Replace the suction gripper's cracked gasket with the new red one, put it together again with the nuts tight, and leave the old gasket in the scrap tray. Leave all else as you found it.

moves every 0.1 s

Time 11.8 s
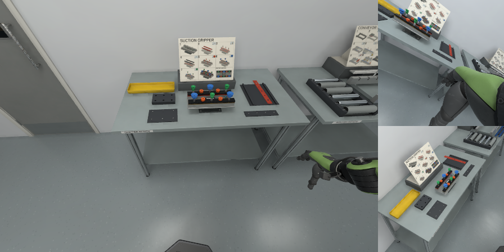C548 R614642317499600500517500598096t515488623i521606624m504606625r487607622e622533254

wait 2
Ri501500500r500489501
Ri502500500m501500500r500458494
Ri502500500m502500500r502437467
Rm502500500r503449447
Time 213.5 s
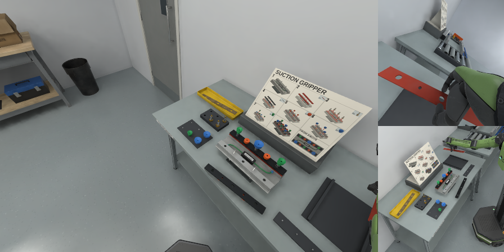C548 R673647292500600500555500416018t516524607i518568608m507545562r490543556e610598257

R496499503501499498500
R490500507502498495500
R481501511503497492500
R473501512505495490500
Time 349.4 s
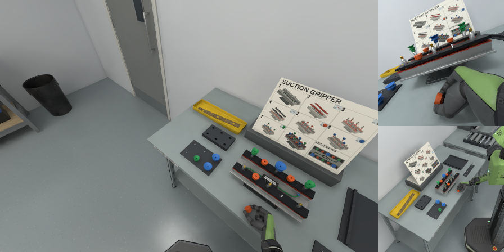C548 R565684293452556567581500558011t515529624i515565625m507545562r490543556e560624182

Rt500498500i500502500
Rt500497500i500503500
Rt500496500i500504500
Rt500492500i500508500m500499505r500498504
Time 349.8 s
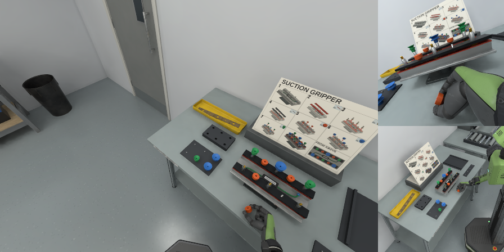C548 R565684293452556567581500558016t515525624i515568626m507545562r490543556e560624182

Rm500498507r500497506
Rm500498508r500497507
Rm499500506r500499506
Rm499501505
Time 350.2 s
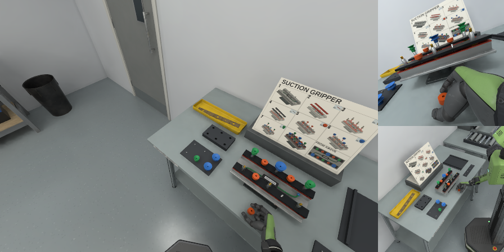C548 R565684293452556567581500558025t515519624i515575626m507543571r490540564e560624182

hold
Rr500500501
hold
hold
R502490499500499499500
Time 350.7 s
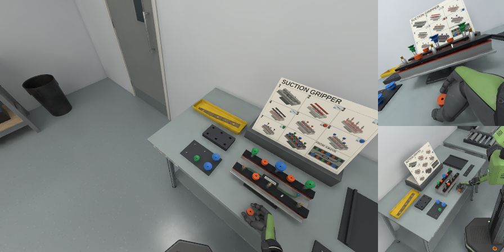C548 R565684293452556567581500558026t515518624i515575626m506544574r490540566e560624182

R505481499499497498500
R504480501496496494500
R501486503494495490500
R499492505492495487500
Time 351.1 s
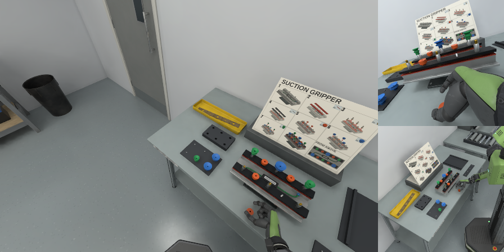C548 R566677293453563562578497563026t515518624i515575626m506544574r490540566e565621181

R498496506491494485500
R498498505491494485500
R498498504491494485500
R498497503490493486500
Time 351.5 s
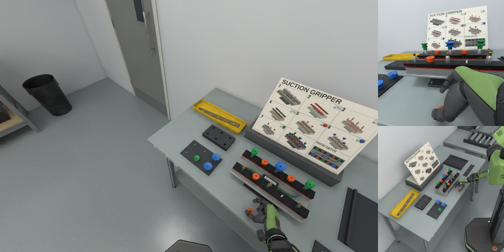C548 R566677295463579549571490570026t515518624i515575626m506544574r490540566e564623183

R498497502490493486500
R498497500490492486500
R497496499489491486500
R497495498489491487500
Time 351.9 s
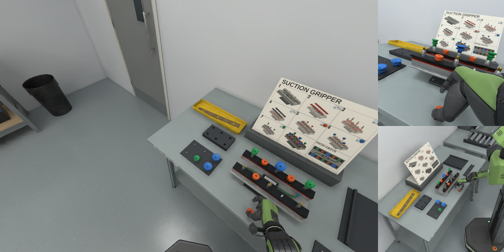C548 R566676294476592532560488579026t515518624i515576626m506544574r490540566e562625186

R497495497489491488500
R497494496489490489500
R497494495489490489500
R496493494489489490500
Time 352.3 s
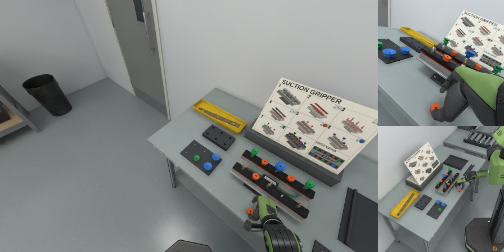C548 R566674292489598515547492588026t515518624i515576626m506544574r490540566e559628189

R496493494490490491500
R497494494491491492500
R498495496493492494500
R498497497
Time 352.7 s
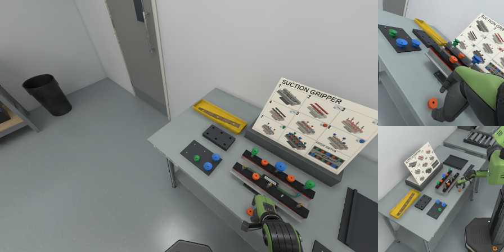C548 R565671289499600502534499594026t515518624i515576626m506544574r490540566e557629192

R499499499498499499500
R500500499499500500500
R500500500
hold
Rt500497501i500504501m500500505
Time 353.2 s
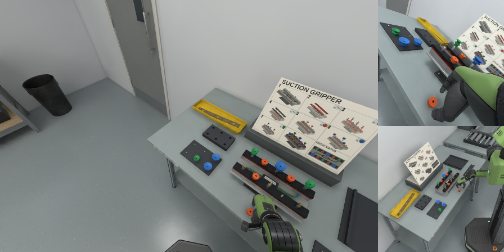C548 R565671289500600500533500594026t515518624i515576626m506544574r490540566e557630192

Rt500488501i502514501m499503521
Rt500477500i506524500m499525542
Rt500474498i505522499m499549544
Rt500481497i504515498m501557528
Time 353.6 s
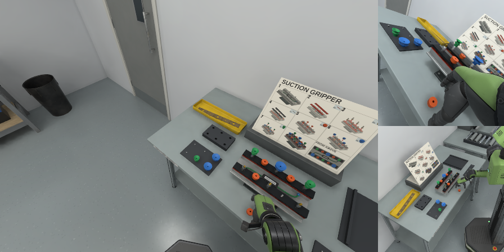C548 R565671289500600500533500594070t515497625i520599626m505565617r490540566e557630192

Ri504507498m501537508
Rm501519500
hold
Rt500506501i500496501m500496500
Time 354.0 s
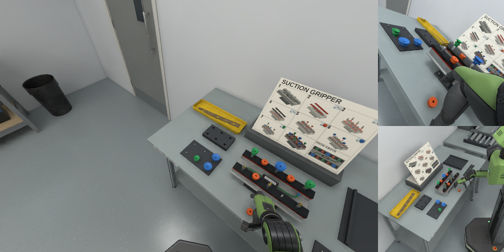C548 R565671289500600500533500594096t515488623i524606624m506605625r490540566e557630192

R500501501t500516501i500486501m500487500
R500502501t500517501i500486501
R500503502t500514500i500489499m501488500
R500503502t500514500i500489500m501488500
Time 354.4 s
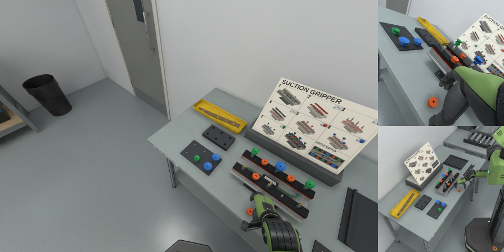C548 R565672289500600500533500594071t515505624i524591625m506592625r490540566e557630193

R501503502t500514500i500488500m500488500
R501503501t500507500i500487500m500488500
R501503502t500503500i500490500m500490500
R500503502t500502500i500495500m500495500
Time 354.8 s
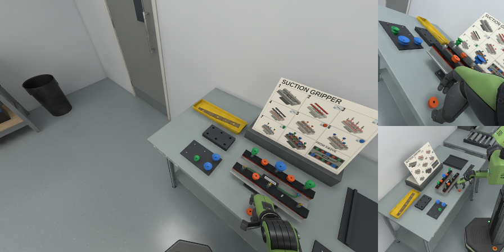C548 R565673290500600500533500594044t515517624i524576625m506576625r490540566e557630193

R500503502i500498500m500497500
R500503501t500503500i500499500
R501503501i500498500m500498500
R501503502t500501500i500499500m500499500
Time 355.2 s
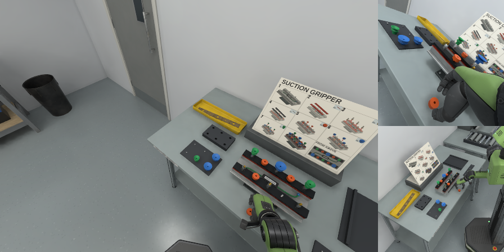C548 R565674291500600500533500594039t515519624i524573625m506573625r490540566e556631194

Rt501503500i500498500m500498500
R500502501t500501500i500501500m500501500
R500503501i500501500m500501500
hold
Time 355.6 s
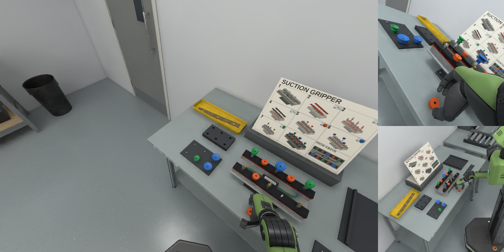C548 R566676291500600500533500594037t515521624i524573625m506573625r490540566e556631194

R500502501
R501502501
hold
hold
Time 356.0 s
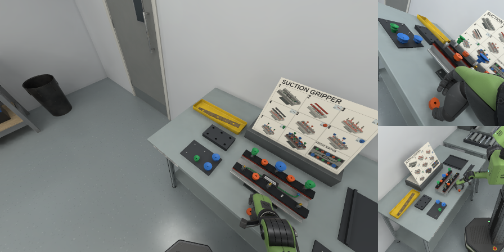C548 R566676291500600500533500594038t515521624i524573625m506573625r490540566e556631195

hold
R500507500500499500500
R499515499
R499518499500499500500
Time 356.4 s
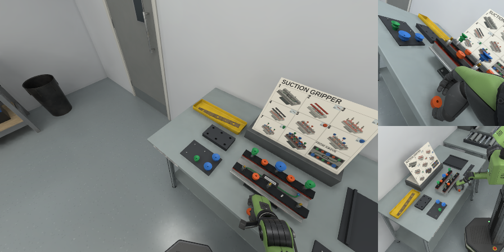C548 R566680291500600500532500595038t515521624i524573625m506573625r490540566e555631194

R500515499
R500509500
hold
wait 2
Rt500504500i500495500m500495500
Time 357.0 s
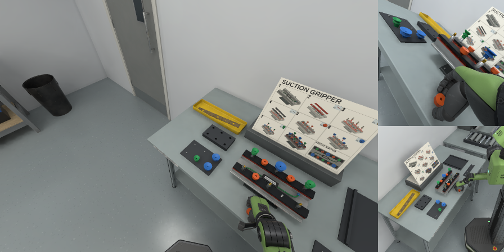C548 R566683291500600500532500595038t515521624i524573625m506573625r490540566e555631194

hold
Rt500504500i500495500m500495500
Rt500504500i500495500m500495500
Ri500495500m500495500
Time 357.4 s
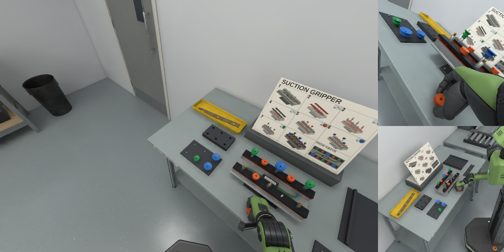C548 R566683291500600500532500595027t515525624i524567625m506567625r490540566e555631194

Rt500503500i500495500m500495500
Rt500504500i500495500m500495500
Rt500501500i500499500m500499500
Rt501506499i500498499m500498499r500500499
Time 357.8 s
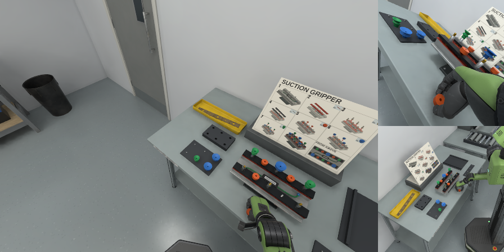C548 R566683291500600500532500595023t515526625i524564626m506564626r490540566e555631194

Rt501512497i499495498m500496498r500500497
Rt501515496i499493498m499494497
Rr500500497
Rt501514496i499492498m500493497r500500497
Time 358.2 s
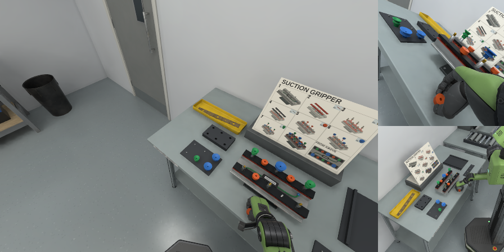C548 R566683291500600500532500595020t515528624i524563625m506563625r490540562e555631194

Rm500493498
Rr500500497
Rr500501497
hold
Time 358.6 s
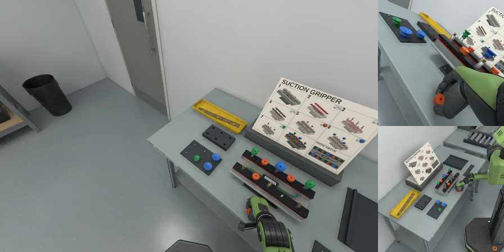C548 R566683291500600500532500595020t515528624i524563625m506563625r490541558e555631194

R500496500
R500488500r500501498
R500479500500501500500
R501470501500502500500
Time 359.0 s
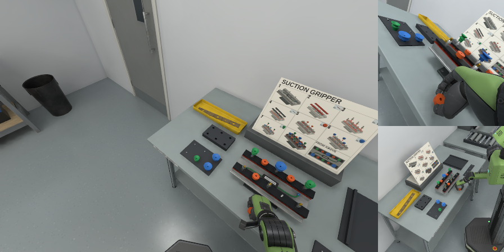C548 R566677291500600500533500595020t515528624i524563625m506563625r490542556e556631194

R505466502500504500500r500502499
R512466504500507500500
R520469507500511500500
R527473510500514500500
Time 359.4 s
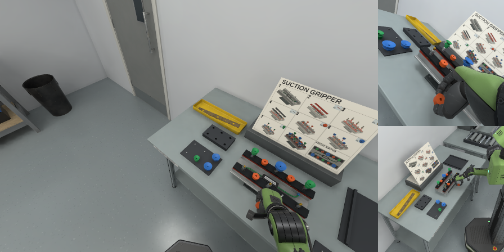C548 R572664293500600501544500590020t515528624i524563625m506563625r490544556e564630197

R531478511499516500500
R532481511499517500500
R531483510500518500500
R529484510500518500500
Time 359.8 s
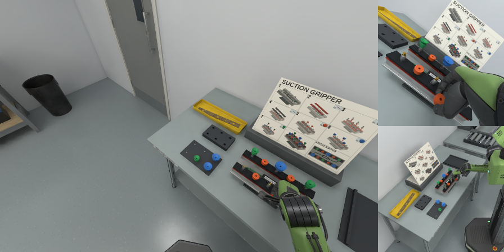C548 R584656297500600500564500576020t515528624i524563625m506563625r490544556e576629206

R527487509500516500500
R525489508500515499500
R519495506500511499500
R512503503
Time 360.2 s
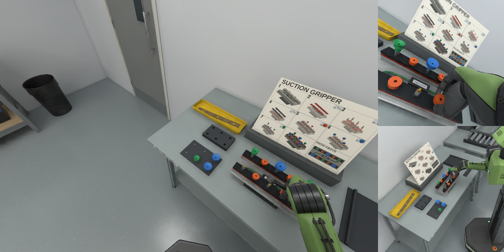C548 R593653301500600500577500563020t515528624i524563625m506563625r490544556e583628214

R505507500
hold
R500501500
hold
hold
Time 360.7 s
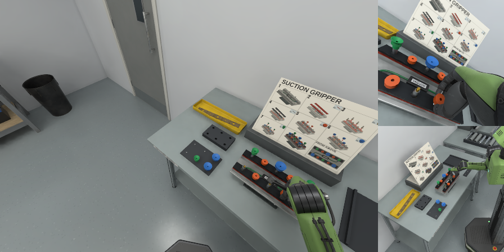C548 R594655301500600500577500563020t515528624i524563625m506563625r490544556e583627213

hold
hold
R500501499500499500500
R500502499
R500503499
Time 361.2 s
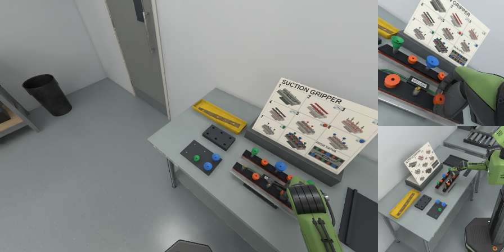C548 R594655300500600500577500564020t515528624i524563625m506563625r490544556e583627213

R500504500500499500500
R500504500
R499504500500499500500
R499504500
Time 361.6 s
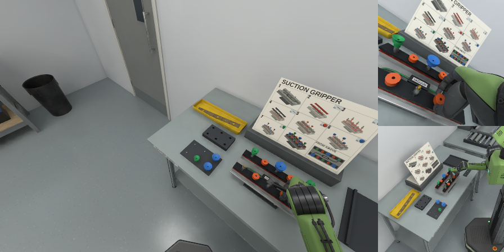C548 R594657301500600500576500565019t515528624i524563626m506563625r490544556e583627212

R500504500500499500500i498491497
hold
R499501499
hold
hold
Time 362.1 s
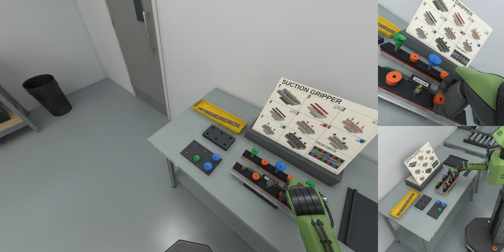C548 R594658301500600501575500566020t515528624i524564625m506563625r490544556e583627212

Rt501510498i499493498m500495498
Rt500503499i500498499m500498499
Rt500499500i500501500m500501500
Rt500498500i500502500m500502500
Rt500497500i500503500m500503500
Rt500496500i500503500m500503500
R500500500t500499500
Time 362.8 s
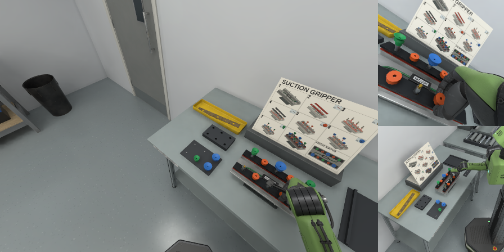C548 R594658300500600500575500566027t515525624i524567625m506567625r490544556e583627212

Ri500502500m500503500r500499502
R501499499500501500500r500499505
R508499491500507500500t500499500r500499505
R515499485500512500500t500499500r500499505
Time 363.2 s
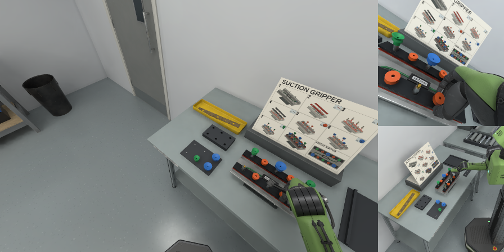C548 R595658299500600500578500563029t515525624i524569625m506569625r490542560e584626211

R515500497r500499505
R508500515499502500500r500499504
R495500526499493500500r500499503
R484499525500487500500r500499502
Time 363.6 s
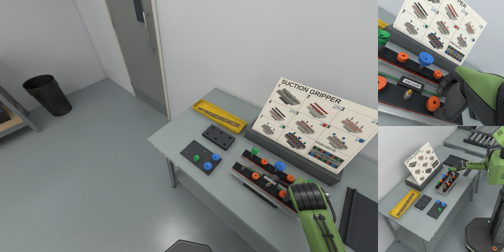C548 R598658302500600499580501560034t508520624i524569625m506570625r490541565e584627215

R476499517501484500500t508505501
R475499506501486500500t512510501
R481500490501491500500t506509500
R490500478501497500500t501502500
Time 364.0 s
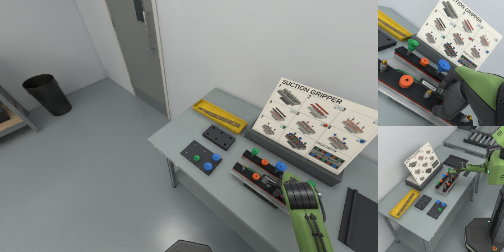C548 R589658304500600500568500573029t517525625i524569625m506570625r490540566e578630214

R503500473500505500500t498499500
R515500475499512500500
R524502482499517500500m498489498
R527502491499517500500m499485496
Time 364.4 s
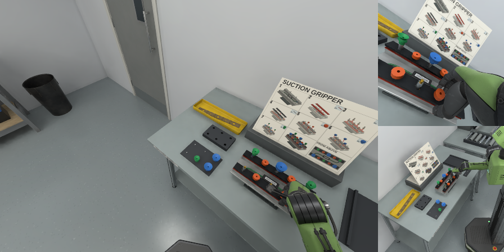C548 R594657296500600501576499564035t515525625i526577626m506573626r490540566e585625206

R521501506499511500500i497491498m500494498
R510499520500503500500i499496500m500499500
R496499528500494500500i500499500m500502501
R485500526500487500500i500501501m500502501
